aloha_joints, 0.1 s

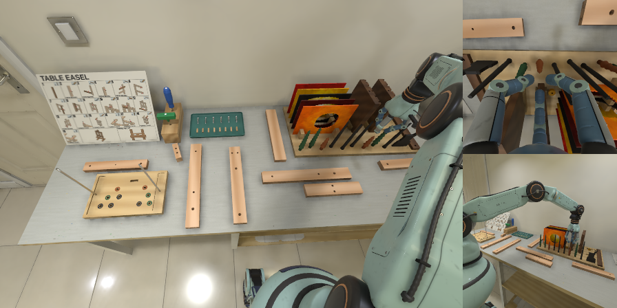R joints 31 57 50 3 69 -98, 571 -346 150, 0 0 -100, 41 91 0, 23, tips 0 -19 147, 17 10 147, -17 10 147. Torso joints 302. Base. Camera 40 213 742, 54 3 -84, 5 -100 0
[0.539, 0.988, 0.874, 0.058, 1.196, -1.704, 0.16, 0.000, -0.019, 0.147, 0.017, 0.010, 0.147, -0.017, 0.010, 0.147, 0.302, 0.000, 0.000, 0.000]

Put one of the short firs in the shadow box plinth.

[0.535, 1.011, 0.908, 0.059, 1.137, -1.704, 0.16, 0.000, -0.020, 0.147, 0.017, 0.010, 0.147, -0.017, 0.010, 0.147, 0.302, 0.000, 0.000, 0.000]
